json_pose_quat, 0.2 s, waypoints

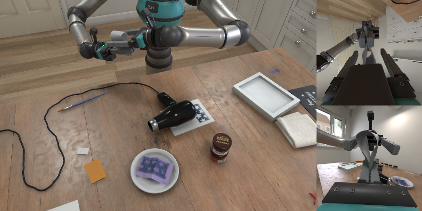R 389 72 216, 0 95 31, 100 0 0, 2. L 390 17 248, 0 -95 -31, 100 0 0, 70. Camera 1024 499 744, -60 -29 -74, -45 89 1
{"right": {"position": [0.389, 0.072, 0.216], "rotation": [0.573, -0.413, -0.416, -0.574], "gripper": 0.002}, "left": {"position": [0.390, 0.017, 0.248], "rotation": [0.415, 0.572, 0.574, -0.414], "gripper": 0.070}}

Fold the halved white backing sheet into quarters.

{"right": {"position": [0.390, 0.072, 0.216], "rotation": [0.573, -0.413, -0.414, -0.574], "gripper": 0.000}, "left": {"position": [0.390, 0.013, 0.247], "rotation": [0.416, 0.572, 0.574, -0.413], "gripper": 0.046}}
